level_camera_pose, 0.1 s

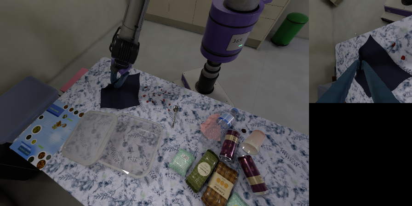R -275 681 585, -37 85 36, 61 52 -60, 3. Camera 720, -4 85 53, 100 5 0
R431670396463585536561552440003

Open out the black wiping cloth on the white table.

R430670398462585536561552440001
